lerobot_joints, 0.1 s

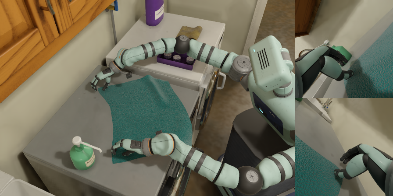R joints 107 79 -81 59 108 -37 13, 800 -442 20, 37 2 -93, 93 4 37, 27, tips 14 19 104, 17 58 105, 4 59 105. L joints 108 29 -62 60 46 -43 61, 815 -59 22, 52 -25 -82, -74 35 -57, 25, tips 15 -21 104, 18 -58 105, 4 -59 105. Torso joints 54. Camera 893 501 892, -23 -65 -72, -93 36 -3
{"right_j1.pos": 106.9, "right_j2.pos": 78.8, "right_j3.pos": -80.5, "right_j4.pos": 59.2, "right_j5.pos": 108.0, "right_j6.pos": -36.5, "right_j7.pos": 12.6, "right_grip.pos": 34, "right_thumb_x.pos": 14.2, "right_thumb_y.pos": 18.9, "right_thumb_z.pos": 104.2, "right_index_x.pos": 17.3, "right_index_y.pos": 58.5, "right_index_z.pos": 105.0, "right_middle_x.pos": 3.7, "right_middle_y.pos": 58.9, "right_middle_z.pos": 104.8, "left_j1.pos": 107.9, "left_j2.pos": 29.4, "left_j3.pos": -62.3, "left_j4.pos": 60.3, "left_j5.pos": 45.7, "left_j6.pos": -43.1, "left_j7.pos": 60.5, "left_grip.pos": 31, "left_thumb_x.pos": 14.6, "left_thumb_y.pos": -21.1, "left_thumb_z.pos": 104.1, "left_index_x.pos": 18.0, "left_index_y.pos": -58.4, "left_index_z.pos": 105.0, "left_middle_x.pos": 3.7, "left_middle_y.pos": -59.1, "left_middle_z.pos": 105.0, "t1.pos": 54.3}

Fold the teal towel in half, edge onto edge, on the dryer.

{"right_j1.pos": 106.1, "right_j2.pos": 73.6, "right_j3.pos": -77.9, "right_j4.pos": 50.3, "right_j5.pos": 111.8, "right_j6.pos": -38.0, "right_j7.pos": 6.1, "right_grip.pos": 36, "right_thumb_x.pos": 13.1, "right_thumb_y.pos": 16.9, "right_thumb_z.pos": 104.5, "right_index_x.pos": 17.3, "right_index_y.pos": 58.5, "right_index_z.pos": 105.0, "right_middle_x.pos": 3.7, "right_middle_y.pos": 58.9, "right_middle_z.pos": 104.8, "left_j1.pos": 109.6, "left_j2.pos": 26.4, "left_j3.pos": -63.4, "left_j4.pos": 51.2, "left_j5.pos": 48.4, "left_j6.pos": -37.5, "left_j7.pos": 54.2, "left_grip.pos": 40, "left_thumb_x.pos": 10.7, "left_thumb_y.pos": -13.5, "left_thumb_z.pos": 105.0, "left_index_x.pos": 18.0, "left_index_y.pos": -58.8, "left_index_z.pos": 105.0, "left_middle_x.pos": 3.7, "left_middle_y.pos": -59.0, "left_middle_z.pos": 105.1, "t1.pos": 53.4}
